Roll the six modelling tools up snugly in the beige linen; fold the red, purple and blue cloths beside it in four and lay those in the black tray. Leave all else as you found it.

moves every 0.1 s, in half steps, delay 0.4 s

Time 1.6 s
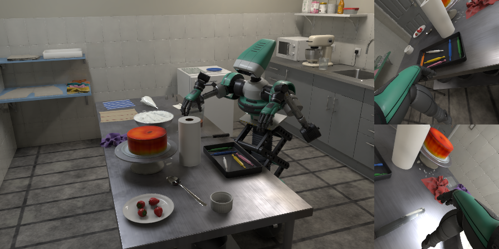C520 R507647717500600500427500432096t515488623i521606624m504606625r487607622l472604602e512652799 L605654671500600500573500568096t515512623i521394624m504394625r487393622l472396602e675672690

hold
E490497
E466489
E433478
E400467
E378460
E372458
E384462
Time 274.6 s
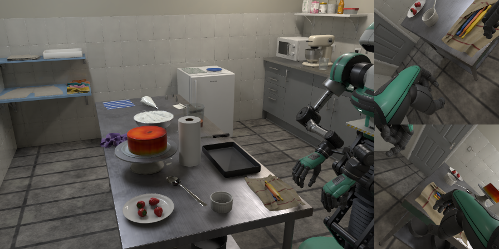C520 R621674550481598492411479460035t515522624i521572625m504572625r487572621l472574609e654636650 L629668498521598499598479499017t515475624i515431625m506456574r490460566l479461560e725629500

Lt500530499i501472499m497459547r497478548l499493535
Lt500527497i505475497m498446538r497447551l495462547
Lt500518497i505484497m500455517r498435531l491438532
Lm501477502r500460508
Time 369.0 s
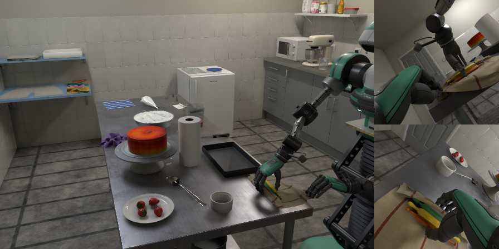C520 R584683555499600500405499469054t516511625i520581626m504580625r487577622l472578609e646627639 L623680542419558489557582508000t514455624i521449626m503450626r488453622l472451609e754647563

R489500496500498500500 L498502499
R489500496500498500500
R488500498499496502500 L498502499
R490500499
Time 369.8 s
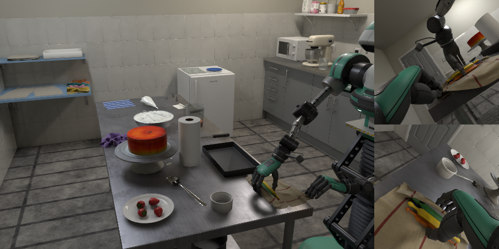C520 R581683554499600500406499465054t516511625i520581626m504580625r487577622l472578609e645625637 L622681541419558489557582508000t514455624i521449626m503450626r488453622l472451609e754648561

R488500498500498500500
R492500497 L498500499
R496500499500498500500
L498500499
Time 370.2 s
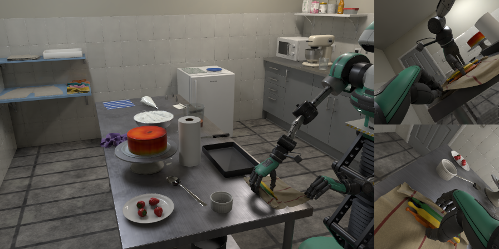C520 R579683553499600500407499463054t516511625i520581626m504580625r487577622l472578609e644624636 L622681541419558489557582508000t514455624i521449626m503450626r488453622l472451609e753648561

R498502499
hold
hold
hold
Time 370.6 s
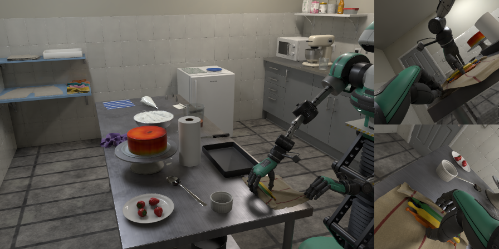C520 R577683553500600500407500462054t516511625i520581626m504580625r487577622l472578609e644623635 L622681541419558489557582508000t514455624i521449626m503450626r488453622l472451609e753648561

hold
L499500502
L497500501
hold
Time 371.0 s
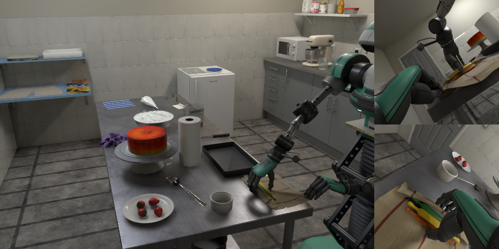C520 R577683552500600500407500462054t516511625i520581626m504580625r487577622l472578609e644623635 L622681541419558489557582508000t514455624i521449626m503450626r488453622l472451609e753648561

hold
hold
hold
hold
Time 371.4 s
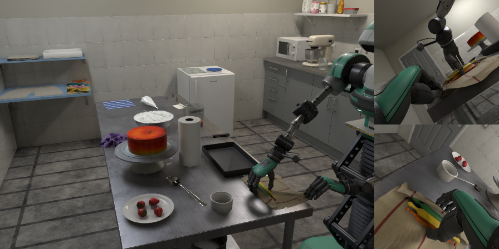C520 R577683553500600500407500462054t516511625i520581626m504580625r487577622l472578609e644623635 L621681541419558489557582508000t514455624i521449626m503450626r488453622l472451609e752648561

hold
hold
hold
hold
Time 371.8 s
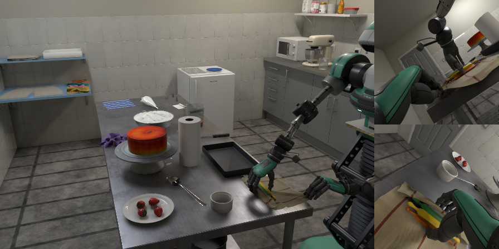C520 R577683552500600500407500462054t516511625i520581626m504580625r487577622l472578609e644623635 L621681541419558489557582508000t514455624i521449626m503450626r488453622l472451609e752648561

hold
hold
hold
hold
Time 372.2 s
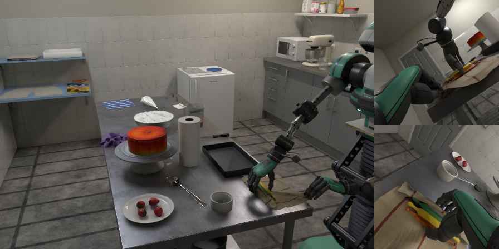C520 R577683552500600500407500462054t516511625i520581626m504580625r487577622l472578609e644623635 L621681541419558489557582508000t514455624i521449626m503450626r488453622l472451609e752648561

hold
hold
hold
hold
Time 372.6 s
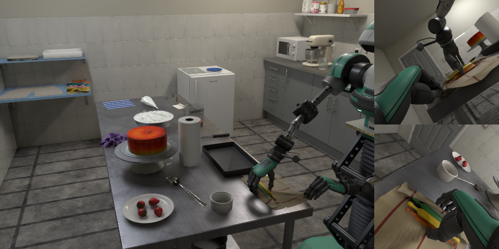C520 R577683553500600500407500462054t516512625i520581626m504580625r487577622l472578609e644623635 L621681541419558489557582508000t514455624i521449626m503450626r488453622l472451609e752648561

hold
R496502499
R492502497t499501500i500502500m500504501r500505500l501503500
R491502497t499492500i501509500m500511501r500513500l501511500
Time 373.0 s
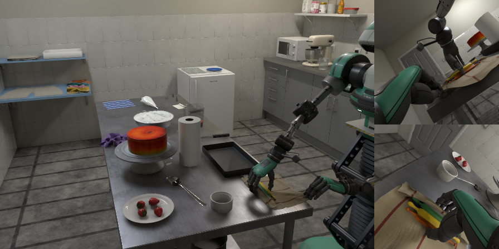C520 R577683553500600500407500462054t516512625i520581626m504580625r487577622l472578609e644623635 L621681541419558489557582508000t514455624i521449626m503450626r488453622l472451609e752648561

R491502497t499488500i501513500m500514501r501515500l500517498
Rt500488500m500510500r501513499
R498498499t500494499m500506499
Rm500503499l500502499
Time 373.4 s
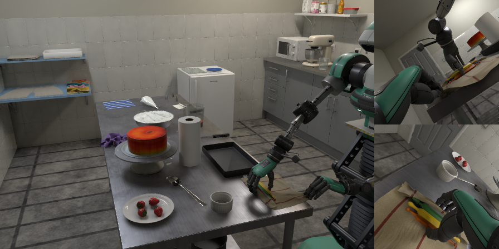C520 R576683552500600500408500462056t515511625i520582626m504582625r487580622l473580609e644622633 L621681541419558489557582508000t514455624i521449626m503450626r488453622l472451609e752648561

Rm500501500
hold
Rm500499500
hold
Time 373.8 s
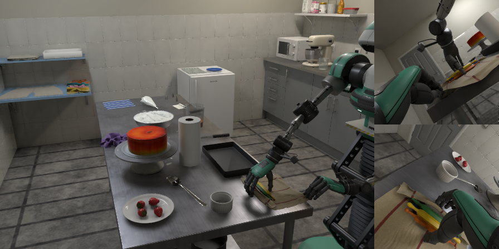C520 R575683552500600500408500462080t515499624i521594626m504594625r488595622l472595607e644622633 L621681541419558489557582508000t514455624i521449626m503450626r488453622l472451609e752648561

R498500499
hold
R500498500
hold
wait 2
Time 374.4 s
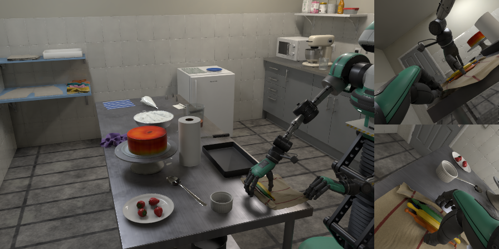C520 R575683552500600500407500462080t515499624i521594626m504594625r488595621l473593608e644621632 L621681541419558489557582508000t514455624i521449626m503450626r488453622l472451609e752648561

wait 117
R500496500
R500490500
R500482500
R502476501
R501470503
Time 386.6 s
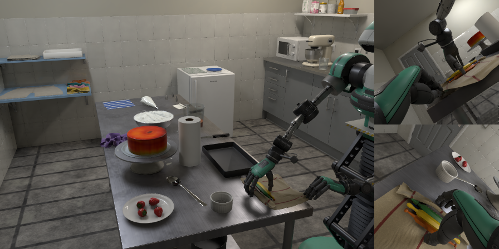C520 R575683552500600500407500462080t515499624i521594626m504594625r488595621l473593608e644621633 L621681541419558489557582508000t514455624i521449626m503450626r488453622l472451609e752648561

R501468503499500502500
R504468506499500504500
R511470512497500508500
R514474520493500513500
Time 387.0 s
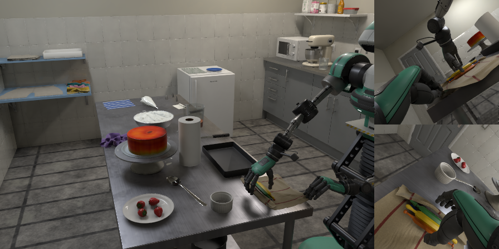C520 R575679552499600500407499462080t515499624i521594626m504594625r488595621l473593608e643621634 L621681541419558489557582508000t514455624i521449626m503450626r488453622l472451609e752648561

R520480528492498516500
R525486536490498522500e508526573
R528488540490498524500
R530490542489498526500
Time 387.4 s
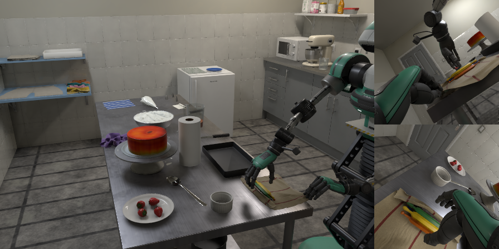C520 R576672554495600498408495462080t515499624i521594626m504594625r488595621l473593608e642624641 L621681541419558489557582508000t514455624i521449626m503450626r488453622l472451609e752648561

R530490542489498526500
R530490542489498526500
R530490542489498526500
R530492540489498526500
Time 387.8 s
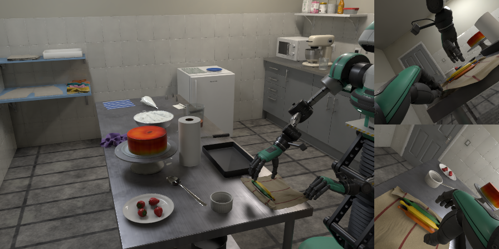C520 R582669562477597490411474462080t515499624i521594626m504594625r488595621l473593608e646629657 L621681541419558489557582508000t514455624i521449626m503450626r488453622l472451609e752648561

R531496538489498526500
R534502535489498526500
R537510534489498526500e537510547
R539516528489498526500
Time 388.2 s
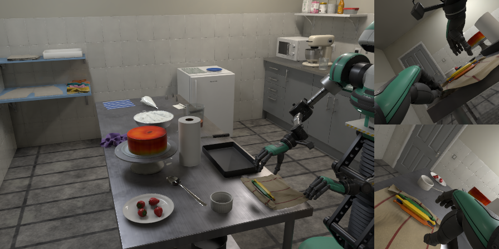C520 R587666570461590483417457464080t515499624i521594626m504594625r488595621l473593608e652633671 L621681541419558489557582508000t514455624i521449626m503450626r488453622l472451609e752648561

R540520525489498526500
R541524523489498526500
R543526523489498526500
R543528523487498525500
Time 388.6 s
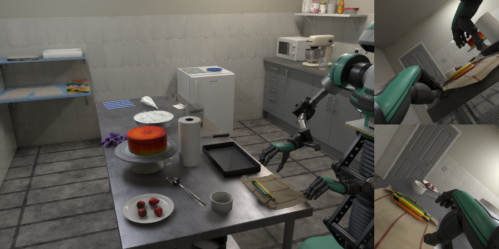C520 R593666577445580475427440467080t515499624i521594626m504594625r488595621l473593608e660635681 L621681541419558489557582508000t514455624i521449626m503450626r488453622l472451609e752648561

R541526523487498525500
R535524521490498524500
R531520515491498520500
R522516510493498513500
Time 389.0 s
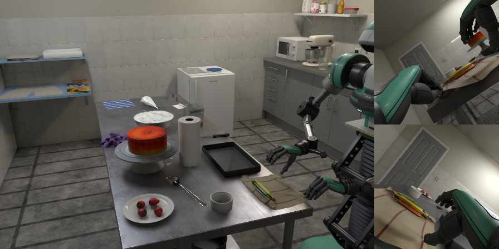C520 R601670581432566468440425472080t515499624i521594626m504594625r488595621l473593608e669638686 L621681541419558489557582508000t514455624i521449626m503450626r488453622l472451609e752648561

R515510505497500509500
hold
hold
hold
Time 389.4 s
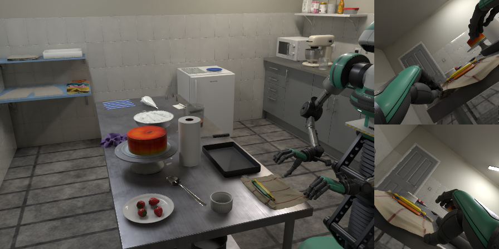C520 R608674585423552462453415477080t515499624i521594626m504594625r488595621l473593608e672639687 L621681541419558489557582508000t514455624i521449626m503450626r488453622l472451609e752648561

hold
hold
hold
hold
hold
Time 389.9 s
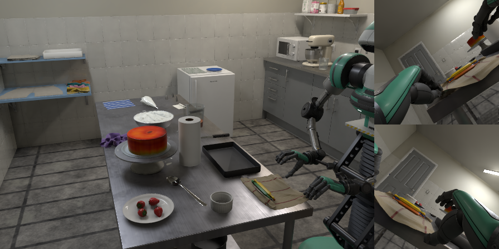C520 R609675585422550462456413478080t515499624i521594626m504594625r488595621l473593608e673639686 L621681541419558489557582508000t514455624i521449626m503450626r488453622l472451609e752648561

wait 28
R499504502t500506500i500497499m500496500r500496500l500495502
R499508502t500512500i500492499m500490500r500490500l500490502
R502516501t500514500i500489500m500488500r500488500l500488501
R502522501t500513500i500486500m500488500r500488500l500490500
R502528501t500512500i500487500m500488500r500488500l499491499
R500530500t500505500i500492500m500493500r500492500l500499500
R498526499501500498500t501507500m500498500r500495500l500498500
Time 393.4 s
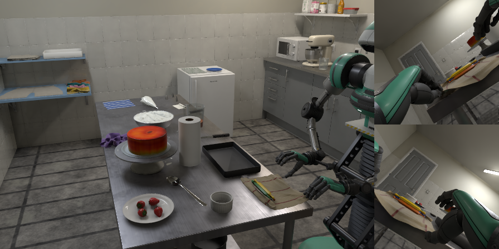C520 R609677586422550462456413478061t515510624i521587625m504585625r488586621l473583610e673640686 L621681541419558489557582508000t514455624i521449626m503450626r488453622l472451609e752648561

R494520500t500499500m500498500l500498500
R488512498t500502500i500497500m500496500r500497500
R485506495t500509498i499493499m500496499l500498500
R483502494t500501500i500498500m500499500
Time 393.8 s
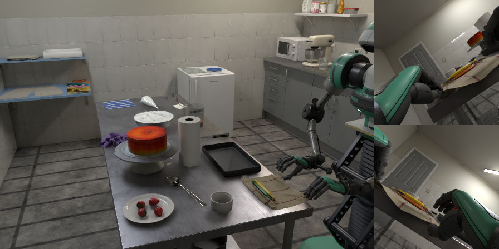C520 R609683586422550462455413478040t515520624i521575625m504575625r488575622l473577609e673641683 L621681541419558489557582508000t514455624i521449626m503450626r488453622l472451609e752648561

R487502495t500505500i500498500m500498500
R491500497t500497501i500502500m500500501
R492498497i500501500
hold
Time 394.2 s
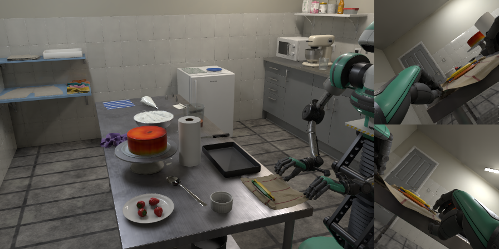C520 R607685585422550462455414478030t515526623i521570625m504571625r488572621l472574609e672641681 L621681541419558489557582508000t514455624i521449626m503450626r488453622l472451609e752648561

hold
R500500500t500499500
hold
hold
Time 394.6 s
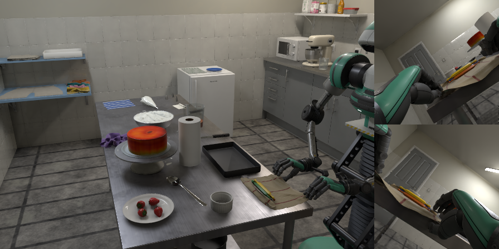C520 R605685584422550462455414478033t515523624i521571625m504571626r488572621l472574609e672641681 L621681541419558489557582508000t514455624i521449626m503450626r488453622l472451609e752648561

hold
Rt500502500i500498500m500497499r499498500l500497500
R502500501t500508500i500493500m500494499r499492500l500492500
R504500501t500510500i500490500m500495500r500490500l500495500
R506498500498498499500t500504500i500496500m500496500r500495500l500495500
R506498500t500503500i500496500m500496500r500497500l500496500
Rt500501500i500499500m500499500
Rt501509497i500495498m500498499
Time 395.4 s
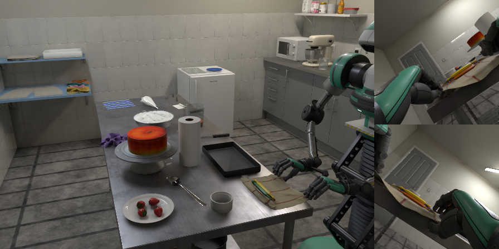C520 R605685584422550462455414478022t515529624i521565625m504566625r487565622l472568609e672641681 L621681541419558489557582508000t514455624i521449626m503450626r488453622l472451609e752648561

Rt499500500i500501500m500500501
Rt500507498i500497499m500498499r500496500l500496500
Rt501512496i500494499m500496499
Rt500498501i500502501m500499500r500499500l500499500
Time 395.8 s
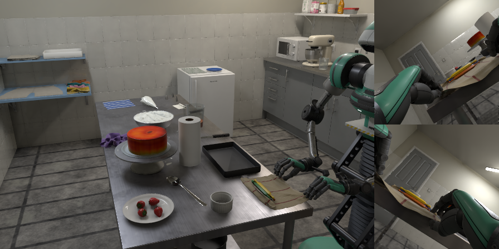C520 R606685584423550461455414478015t516533624i521561625m504564625r487562622l472564609e672641681 L621681541419558489557582508000t514455624i521449626m503450626r488453622l472451609e752648561

Rt500502500i500501500m500499500r500498500l500499500
Rt501507498i500497499m500497499r500498500l500498500
Rt500495502i500501501m500500501r500502500l500503500
Rt499493502
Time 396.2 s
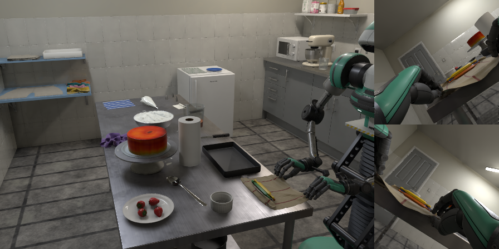C520 R606685584423550461455414478007t516538622i521559625m504561625r487560622l472561609e672641681 L621681541419558489557582508000t514455624i521449626m503450626r488453622l472451609e752648561

Rt499490502
Rt500496501i500501500
hold
Rt500501500
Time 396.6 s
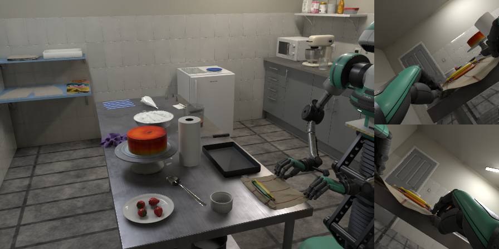C520 R606685584423550461455414478012t515534624i521561625m504561625r487561622l472563609e672641681 L621681541419558489557582508000t514455624i521449626m503450626r488453622l472451609e752648561

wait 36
Rt500506500i500495500m500494500r500495500l500494500
hold
R502500501t500506500i500495500m500494500r500495500l501494500
Rt500506500i500495500m500494500r500494500l501494500
Rt500506500i500495500m500494500r500495500l500494500
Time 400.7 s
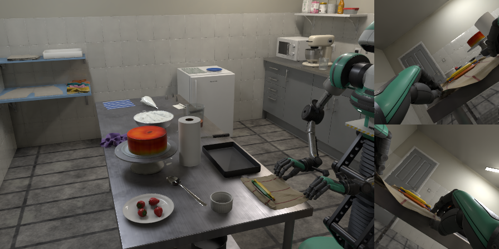C520 R606685584423550461455414478012t515533625i521560625m504560626r487560622l472563609e672641681 L621681541419558489557582508000t514455624i521449626m503450626r488453622l472451609e752648561

Rt500507500i500494500m500494500r500494500l500494500
R498500499t500508499i500494499m500495499r500494500l500494500
Rt500509499m500498499
R500502500t501510497m501496498
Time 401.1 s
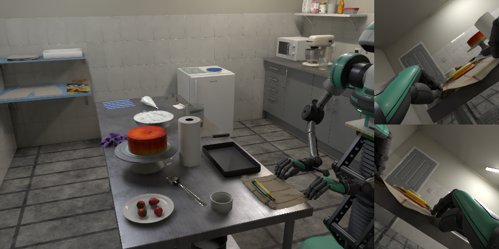C520 R606685584423550461455414478000t515538625i521554626m504552626r487553622l472554610e672641681 L621681541419558489557582508000t514455624i521449626m503450626r488453622l472451609e752648561

R499504502t501517495i499491497m501494498
Rt501518494i498490496
hold
hold
